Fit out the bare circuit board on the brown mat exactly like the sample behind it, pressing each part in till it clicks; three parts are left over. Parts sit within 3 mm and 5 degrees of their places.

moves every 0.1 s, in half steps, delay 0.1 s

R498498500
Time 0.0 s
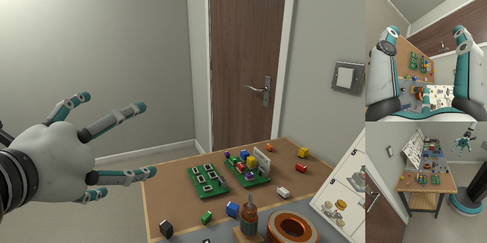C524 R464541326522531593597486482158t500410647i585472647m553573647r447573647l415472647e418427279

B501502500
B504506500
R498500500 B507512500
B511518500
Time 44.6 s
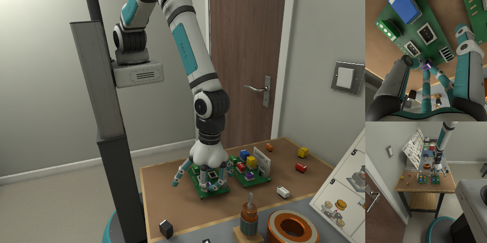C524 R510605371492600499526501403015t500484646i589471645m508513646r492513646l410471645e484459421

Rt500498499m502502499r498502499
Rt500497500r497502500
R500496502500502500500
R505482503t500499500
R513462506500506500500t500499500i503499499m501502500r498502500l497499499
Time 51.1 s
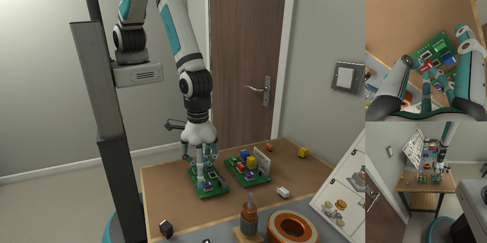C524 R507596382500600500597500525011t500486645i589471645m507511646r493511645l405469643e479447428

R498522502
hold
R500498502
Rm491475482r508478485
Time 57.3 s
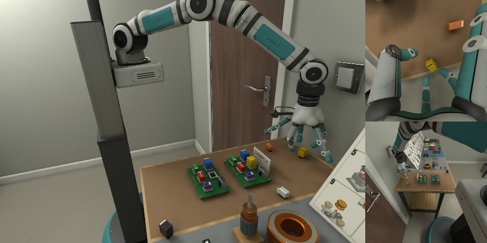C524 R595598406500600500586500550067t500458647i613463629m524533647r475534646l390464631e519481447

R496518501
R496524503
R498524502500498498500
R498522502
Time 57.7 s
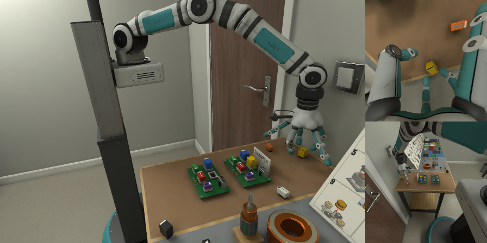C524 R595601406500600500586500550067t500458647i613463629m524533647r475534646l390464631e519483446

R498516500t500502500m499499500r501499500l498499498
R498508500t500501500r500499500
Rt500507498i498501502m496495498r503495499l499499499
R496500501t500501500i499500500m499499500r500499500l498499497
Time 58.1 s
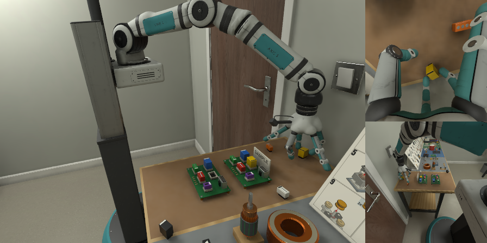C524 R595606406500600500586500551066t500460646i613463629m524533647r476533646l390464632e520486446

Rt500503500m498497500r502498500
R498500500t500505501i501500499m497496501r503496501
R498500502t500509501m495493501r506493501
Rt500509500m496495500r507491500
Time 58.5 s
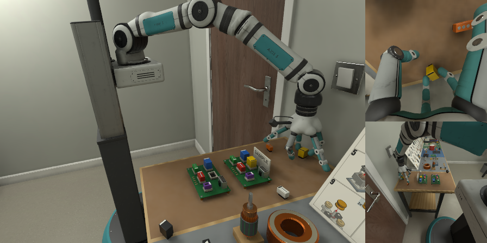C524 R595606406500600500586500551057t500464646i612463629m521529646r478530646l391464633e520486446

Rt500504500m497496500r503496500
R498498500t500503500m497496500r503496500
Rt500509496i497501502m494492496r505493496l497499498
Rt500518491i494502505m490486492r510487492l500501500
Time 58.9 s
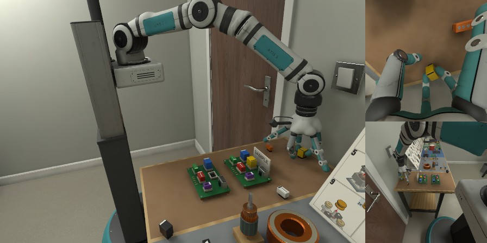C524 R595606406500600500586500551042t500472647i613463629m518524647r482524647l391465633e520487446

Rt500499501i501500499m499500500r502500500l496499496
Ri503499498m499504502
Rm500507503r501506503
Rm498505501r502504501
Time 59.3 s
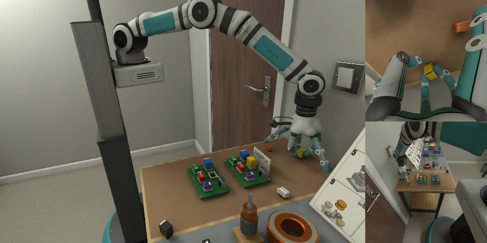C524 R595606406500600500586500551034t500477645i612464630m517519646r483520646l389464630e520487446

hold
hold
R496490503500498500500m497501500r503501500
R494482503500494500500m497500500r503500500
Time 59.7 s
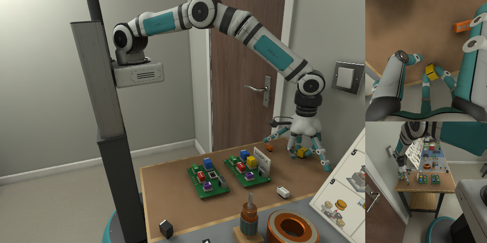C524 R595606406500600500586500551040t500474647i613463629m517524647r483523647l387464629e520487446

R488484504500484500500m496499500
R482492503500472500500m496498499r504498499
R476496504500458500500m496498499
R473498506500450500500m496498499
